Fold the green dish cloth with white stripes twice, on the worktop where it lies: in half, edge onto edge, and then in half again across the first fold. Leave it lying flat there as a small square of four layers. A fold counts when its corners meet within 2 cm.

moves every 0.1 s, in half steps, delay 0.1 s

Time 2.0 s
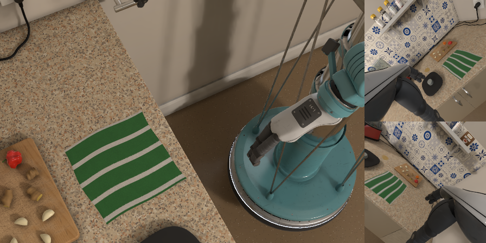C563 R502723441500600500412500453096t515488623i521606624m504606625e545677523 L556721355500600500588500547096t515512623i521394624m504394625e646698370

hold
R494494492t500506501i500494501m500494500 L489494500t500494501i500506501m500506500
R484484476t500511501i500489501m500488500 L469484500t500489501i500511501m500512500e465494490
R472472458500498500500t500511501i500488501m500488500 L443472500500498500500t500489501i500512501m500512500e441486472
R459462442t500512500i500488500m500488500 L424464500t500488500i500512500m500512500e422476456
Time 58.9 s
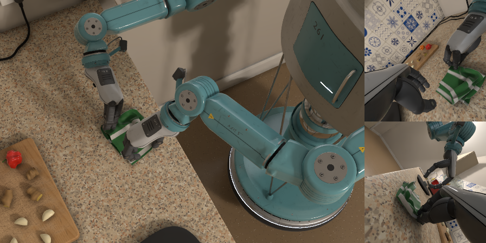C563 R471791397493586450544457421000t515539626i522551626m503549626e522759474 L493777376500600500592500539031t515476624i521430625m504430626e576726342

R499500499503502494500 L507500504496520499500m500497500
R499500499504502493500 L508498506496528499500e510492484
R500498500504502493500 L508498508496534499500t500502500i500498500e511492483
R500500500504502493500 L510498510493536499500e508492486
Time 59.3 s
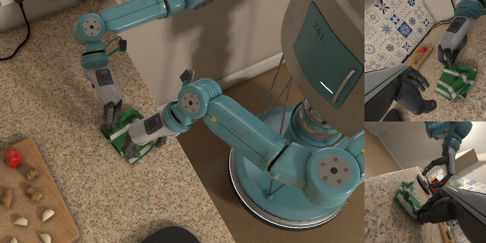C563 R471791397496588452541458419000t515539626i522551626m503549626e521758473 L495777377501600497598500521035t515478624i521428625m504428626e578725340

R499500501503502494500 L510500513493534499500m500499500e506494489
R497500500503502494500 L510500513493534499500
R497500500504502493500 L509502514493534501500
R499498499503502492500 L507502516493536501500
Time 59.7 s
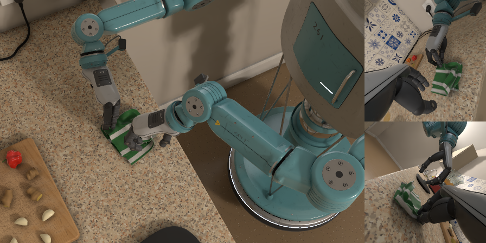C563 R471791397499589454538458417000t515539626i522551626m503549626e520756472 L497777379499600491600500496037t515479624i521427625m504427626e579725337

R500500500501502493500 L507502518493536501500
R500500500501502493500 L506502520492534503500
R500500500503502494500 L506504520492532503500
L504506521490534504500
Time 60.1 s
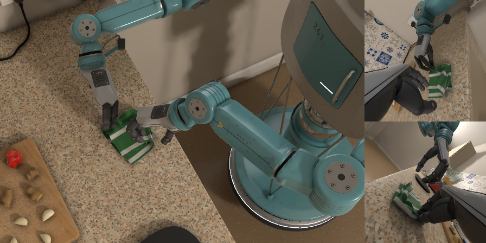C563 R471791397503590456534457416000t515539626i522551626m503549626e519755471 L498778383495599486596501471037t515479624i521427625m504427626e580725337

R500500500501500499500 L503508525492534506500
L500510531493534507500
L497512534492532508500e493500510
L492518537492532511500
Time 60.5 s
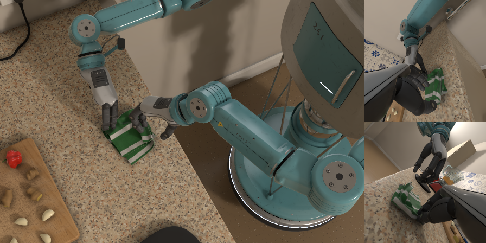C563 R471791397504590456534458416000t515539626i522551626m503549626e519754470 L497780389486597481586503448037t515479624i521427625m504427626e579725338

L487522541494530514500
L483526537499524513500
L482524533500516511500
L487514518
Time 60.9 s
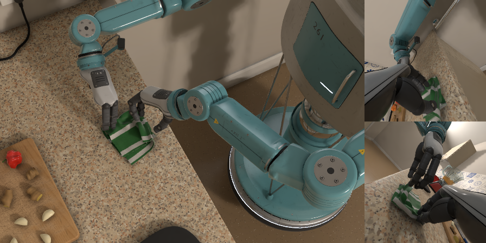C563 R471791397504590456534458416000t515539626i522551626m503549626e519754470 L493784397474595482575508434037t515479624i521427625m504427626e577729342

L497506508
hold
hold
hold
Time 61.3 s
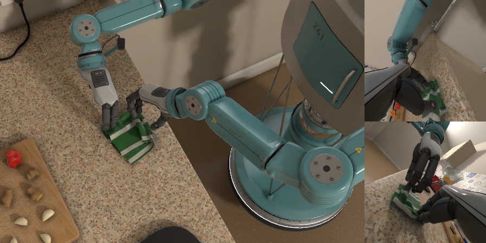C563 R471791397504590456534458416000t515539626i522551626m503549626e519754470 L493785398473595482574509433037t515479624i521427625m504427626e577730342

L497514500501500501500
L494526500
L493530499
L494526497
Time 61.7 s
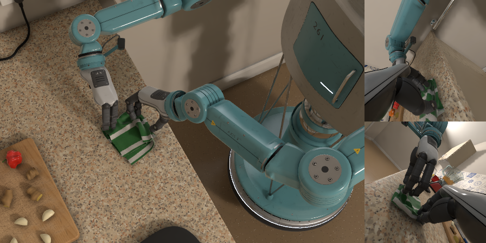C563 R471791397504590456534458416000t515539626i522551626m503549626e519754470 L492789398472595483574510434037t515479624i521427625m504427626e577733343

L496520499
L497514500
hold
L499504499500498500500
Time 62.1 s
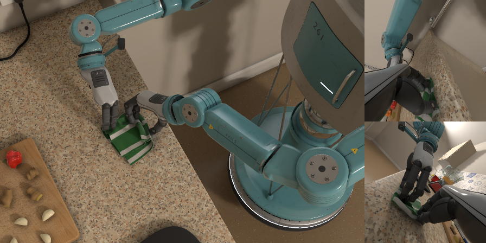C563 R471791397504590456534458416000t515539626i522551626m503549626e519754470 L491792398472595483574510434037t515479624i521427625m504427626e577734344

hold
hold
L501504499
Lt501501501
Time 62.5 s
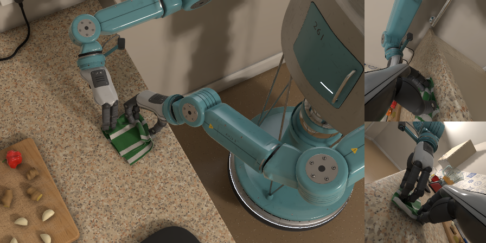C563 R471791397504590456534458416000t515539626i522551626m503549626e519754470 L491792397472595483575510434037t515479624i521427625m504427626e576734344

hold
L500504500501502501500t501505501i500497501m500497500
L499504501501506501500t501506500i500497500
L497506503500506500500t501508500i500496500m500496500
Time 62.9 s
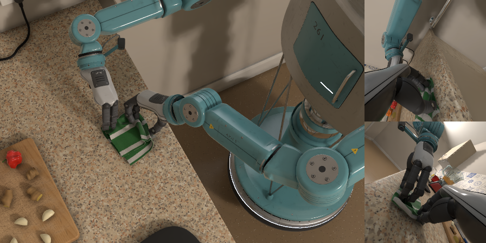C563 R471791397504590456534458416000t515539626i522551626m503549626e519754470 L491792398471594484573511433041t514480625i521425626m504425626e577734344

L497506503500506500500t502508500
L497504503500506497500t502508500i500496500m500497500
L497504503500506497500t502508500m500497500
L499506504499506499500t502509500i500496500m500496500
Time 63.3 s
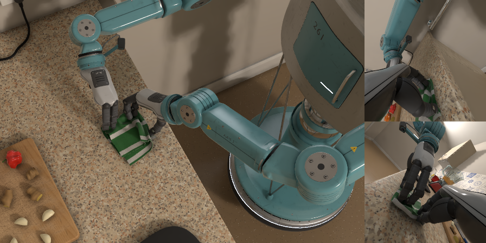C563 R471791397504590456534458416000t515539626i522551626m503549626e519754470 L491792399472595484570509429051t514487624i521421625m504421626e576733345

L499506504499506499500t503508500i500496500m500496500
L497504503499506499500t503508500i500495500m500495500
L497504503t503507500
L499504501501502499500t503505500
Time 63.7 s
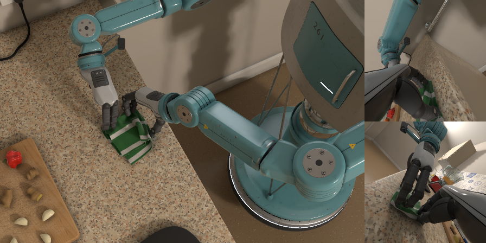C563 R471791397504590456534458416000t515539626i522551626m503549626e519754470 L490792400472595484568508427063t515494624i521416625m504416626e575733346

hold
Lt503502500
Lt503501500
Lt503500500
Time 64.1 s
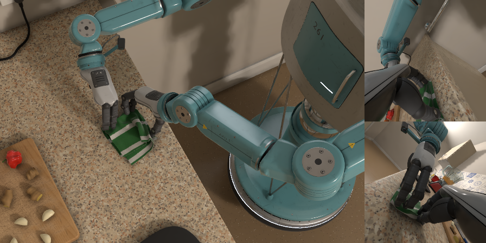C563 R471791397504590456534458416000t515539626i522551626m503549626e519754470 L490792400472595485567508426065t515495624i521416625m504415626e575733347

Lt503499500
hold
L503502500t503498501
L510486499497500503500t503497501e503484489
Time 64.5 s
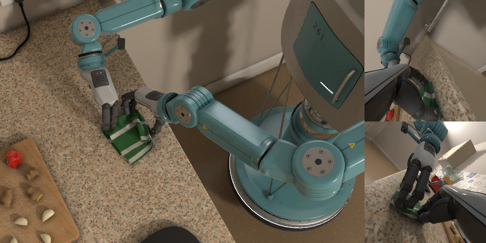C563 R471791397504590456534458416000t515539626i522551626m503549626e519754470 L490792400472595485567508426064t515494624i521416625m504415626e575733346

L518466496496498504500t502496501i500501500m500501500
L531448480496488501500t499496500i500502500
R500500500 L540442466497476497500t498493499i500505500m500503499
L532456459500468494500t499490499i500507500m500504499
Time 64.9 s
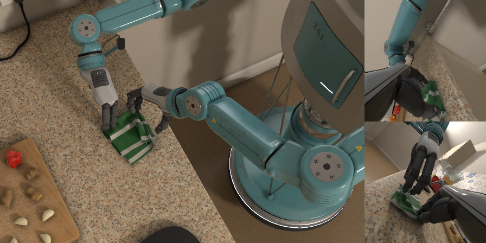C563 R471791397504590456534458416000t515539626i522551626m503549626e519754470 L497781395474594479575506434054t516487624i521419625m504417625e578727340

L521474462503464492500t499498500i500504500m500505500
L513486465504462490500t499500500i500501500m500501500
L507490467506462492500t500496500i500503500m500502500
L503494472507464493500t500497500m500504500
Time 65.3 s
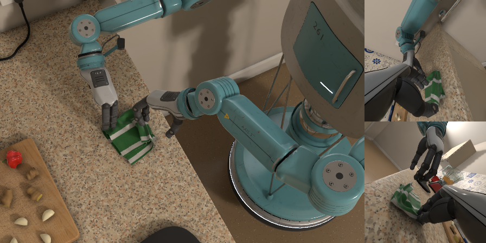C563 R471791397504590456534458416000t515539626i522551626m503549626e519754470 L500779388484596477589503454049t515485624i521422625m504420625e580725337

L501498473508464494500m500502500e500496500
L499498476508462494500i500502500
L499498476508462497500t500496500i500504500m500505500
L499502479508464497500i500504500m500505500
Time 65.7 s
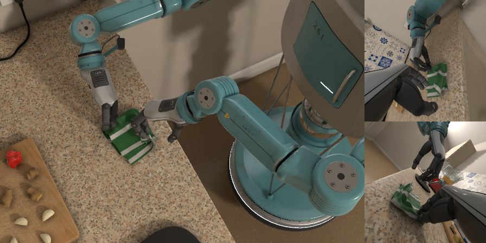C563 R471791397504590456534458416000t515539626i522551626m503549626e519754470 L501778383494598480598502480042t515482624i521426625m504423625e580725337

L496502479508464497500t500496500
L493504482508462497500i500502500m501500500
L494504483508462500500t500494499i500504499m500501500
L494506483508462500500t500499500i500501500
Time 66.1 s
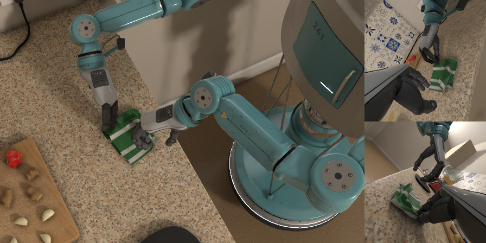C563 R471791397504590456534458416000t515539626i522551626m503549626e519754470 L500779379500599486600501507034t515477624i521430625m504427625e579727338

L493506484508462500500t500496500i500503500m500502500e492502511
L491508486507462501500t500502500i500498500
L491508486506464503500i500498500
L491510486507462504500
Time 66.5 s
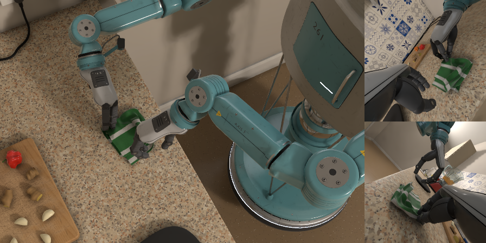C563 R471791397504590456534458416000t515539626i522551626m503549626e519754470 L498780376502600492594501534032t515476624i521430625m504429625e577728341

L491512489507462504500
L489516492506462503500
L489520492506462503500
L489528494504462504500
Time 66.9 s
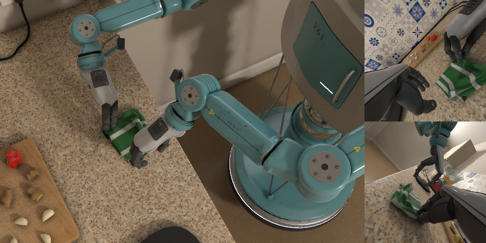C563 R471791397504590456534458416000t515539626i522551626m503549626e519754470 L496784374501600498581501559034t515477624i521429625m504429625e575731346

L487536496503464503500
L490538499501474501500e489514531
L493536501500486503500
L497522500500494503500
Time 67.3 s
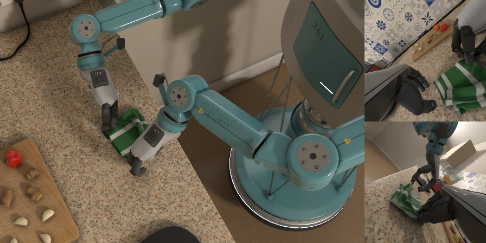C563 R471791397504590456534458416000t515539626i522551626m503549626e519754470 L494791374499600499568501574034t515477624i521429625m504429625e572735352

L500510500
hold
hold
L497498506501500499500
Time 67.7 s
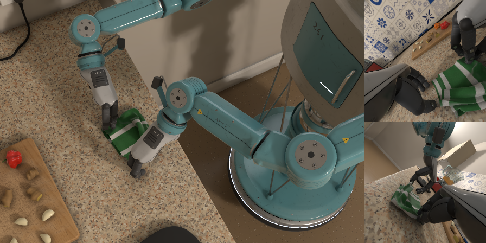C563 R471791397504590456534458416000t515539626i522551626m503549626e519754470 L494792374499600499567501574034t515477624i521429625m504429625e572736352

L493498510504500496500
L490498513
L490500510
L490500510
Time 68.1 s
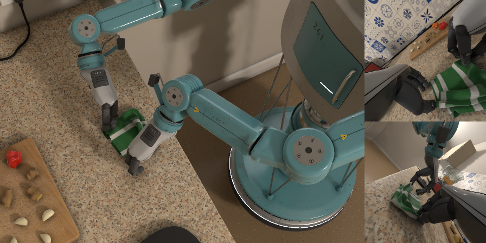C563 R471791397504590456534458416000t515539626i522551626m503549626e519754470 L492792376501600501567499574034t515477624i521429625m504429625e571735355

L492500511
L493500510
L493500510
L494500508
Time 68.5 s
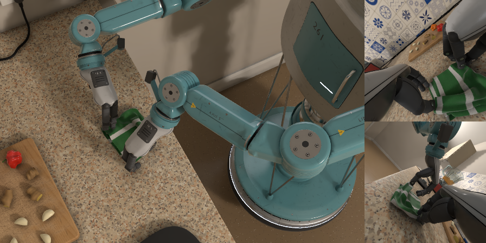C563 R471791397504590456534458416000t515539626i522551626m503549626e519754470 L491792378501600501567499574034t515477624i521429625m504429625e570735358

L496500507
hold
hold
hold
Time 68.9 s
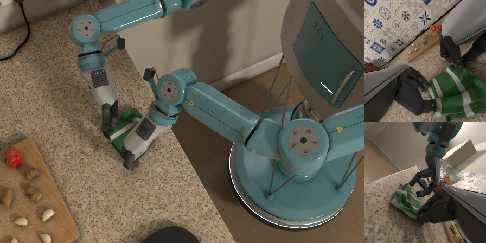C563 R471791397504590456534458416000t515539626i522551626m503549626e519754470 L490792379501600501567499574034t515477624i521429625m504429625e569735359

L501500499494494500500
L503500497489488500500
L503502500489490497500
L501506501493496493500
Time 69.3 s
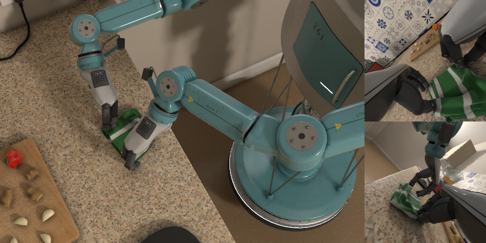C563 R471791397504590456534458416000t515539626i522551626m503549626e519754470 L491792379502600496563502578034t515477624i521429625m504429625e568735363

L500508500
L500506500
L499506501
L497506503500502500500
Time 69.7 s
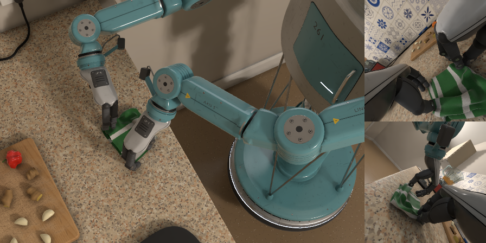C563 R471791397503590456534458416000t515539626i522551626m503549626e519754470 L491793379504600494562502578034t515477624i521429625m504429625e568735365

L496506507t500501501
L494506511500502500500
L494506511500502500500
L494506511500504500500
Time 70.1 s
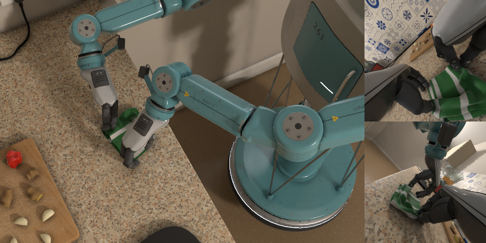C563 R471791397504590456534458416000t515539626i522551626m503549626e519754470 L489793380504600494564502577033t513477624i521429625m504429625e567735367

L494506511t503502500
L494506511500502500500
L497506508500502500500t504502501i500500501
hold
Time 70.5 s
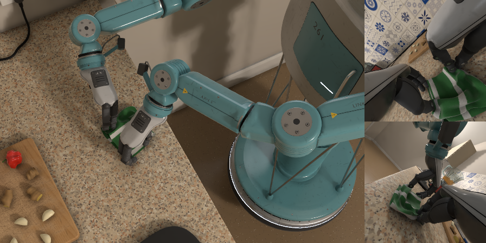C563 R471791397504590456534458416000t515539626i522551626m503549626e519754470 L488793382504600494565502576034t514477624i521429625m504429625e567735369

Lt503502501
hold
hold
R499498501t501516495i498491496m501496498
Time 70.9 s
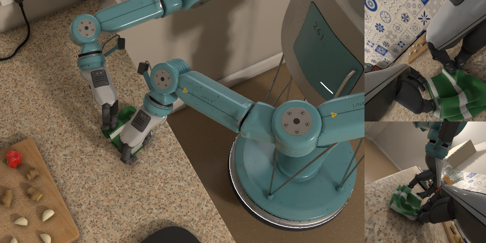C563 R471791397504590456534458416000t515539626i522551626m503549626e519754470 L488792382504600494565502576033t515477625i521429626m504429625e567735369

R497498503t501512497i498493498m501497499 Li500500499
R496498504t500502498i499503500m501505499
R496496504t501504498i500499500m501501499 Lt503503500
R497496503t501499498i500505500m501506499
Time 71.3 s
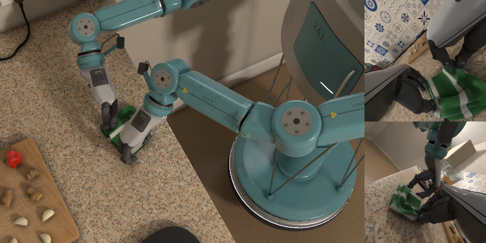C563 R471790397504590456534458416000t515540625i521553626m504552625e519754471 L488793382504600494565502576033t515477625i521429625m504429625e567735369

R497496503t501501498i500501499m500503500
R497496503t500495498i499507498m500509500
R499494504t500499498i500505497m500502500 Lt502502500
R497486508t500494499i500510497m500505500
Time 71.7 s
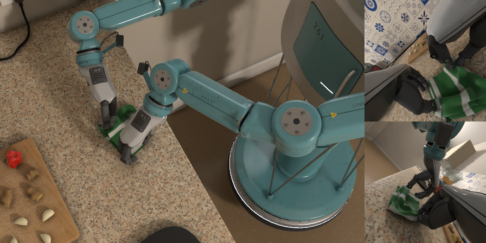C563 R470789398503590456534458416005t515537623i521557624m504558625e519754471 L488793382504600494565502576034t516478624i521429625m504429625e567735369

R494474514t500490501i500511500m500508500
R493464516m500509500
R494462514 Lt500498500i500501500
R497470511 Lt500494500i500503500m500502500
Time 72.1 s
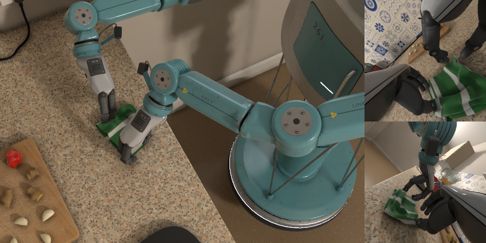C563 R469782401503590456534458416023t515528624i521566625m504566625e518753474 L488793382504600494565502576034t516478624i521429625m504429625e567735369

R497480506 Lt500491498i500505499m500503499
R497492503t500499500 Li500505499
Lt500496500m500502500
L500504500t500501501i500500501
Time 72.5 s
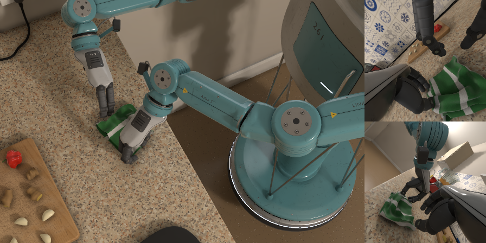C563 R469780402504590456534458416025t515527624i521567625m504567625e517753474 L488793382504600494565502576022t516470623i521434624m504432625e567735369

Lt500503501i500498501m500500501
Lt500503501i500499501m500501501
Lm500501500
hold
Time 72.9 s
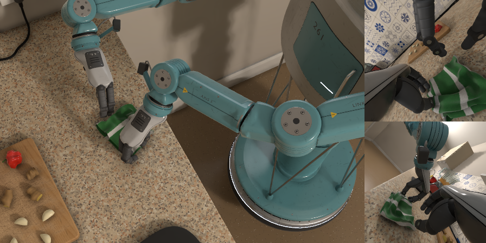C563 R469780402504590456534458416025t515527624i521567625m504567625e517753474 L488793382504600494565502576023t515471624i521434625m504432625e567735369

L500504500500504500500t500503501i500498501m500499500
L503504500500508500500t500505500i500496500m500497500
L503504500500508500500t500507500i500494500m500495500
L503504500t500503500i500498500m500499500
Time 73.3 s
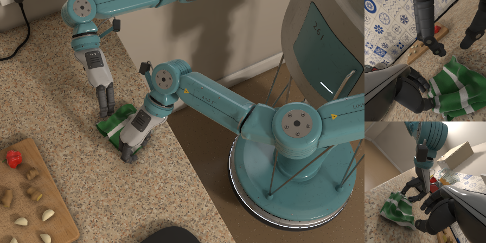C563 R469780402504590456534458416025t515527624i521567625m504567625e517753474 L489793382503600494568503573028t515474624i521431625m504430625e567735367

L503504500501504499500t500508501i500493500m500495500
L503504503t500506501i500495500m500498500
L503504503501504499500t500512501i500490500m500493500
L504504504t500511500
